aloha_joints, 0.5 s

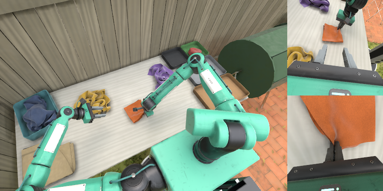R joints 91 13 -123 108 65 -62 16, 490 -6 22, 23 -1 -97, 97 -1 23, 2. L joints 69 73 -78 106 135 -61 -75, 521 279 218, 0 -82 -58, -100 0 1, 43. Torso joints 662. Base. Camera 47 252 1067, 47 -25 -85, -44 -90 2
[1.211, 1.281, -1.355, 1.851, 2.349, -1.058, -1.301, 0.39, 1.589, 0.223, -2.139, 1.892, 1.130, -1.084, 0.279, 0.02, 0.662, 0.000, 0.000, 0.000]

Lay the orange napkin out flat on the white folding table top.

[1.206, 1.280, -1.357, 1.850, 2.348, -1.055, -1.306, 0.39, 1.658, 0.265, -2.090, 1.927, 1.295, -1.102, 0.183, 0.01, 0.665, 0.000, 0.000, 0.000]
